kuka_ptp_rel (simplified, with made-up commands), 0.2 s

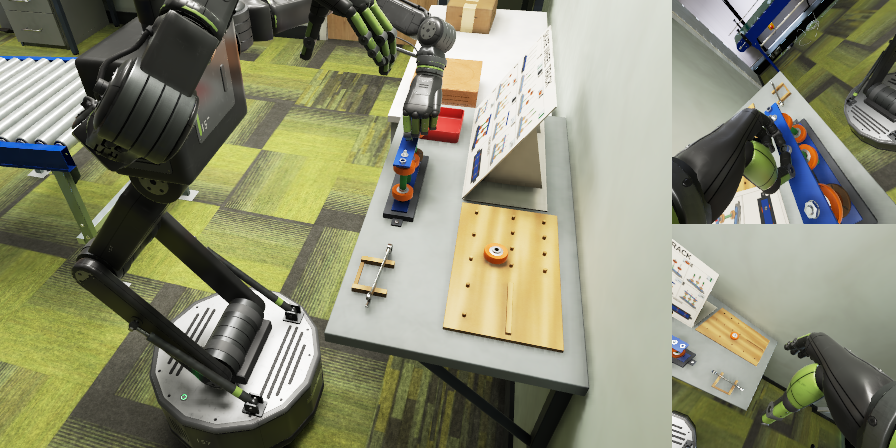R joints 126 37 -69 102 -87 110 -114, 405 -134 1282, 0 0 -100, 100 0 0, 96, tips 15 -12 123, 21 106 124, 4 106 125, -13 107 122, -28 104 102. L joints 91 55 -95 92 123 -67 -65, 463 205 945, 0 0 -100, 7 100 0, 2, tips 18 -33 106, 19 -57 106, 7 -43 68, -9 -40 61, -21 -40 55. Torso joints 401. Base. Camera 595 -816 1599, -22 71 -67, 96 27 -3

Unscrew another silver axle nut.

R: PTP_REL {A1 0.04, A2 -0.02, A3 0.02, A4 0.04, A5 0.04, A6 0.03, A7 0.06}
L: PTP_REL {A1 0.88, A2 3.06, A3 -1.09, A4 5.00, A5 -4.38, A6 6.36, A7 11.83}
L: GRIP(0.0)
L: SET_thumb({thumb_x -0.5, thumb_y -1.4, thumb_z -0.4})
L: SET_index({index_x -0.5, index_y 2.0, index_z -0.6})
L: SET_middle({middle_x 0.1, middle_y -0.1, middle_z -2.7})
L: SET_ring({ring_x 0.0, ring_y -0.2, ring_z -1.7})
L: SET_little({little_x -0.8, little_y -0.6, little_z -1.4})
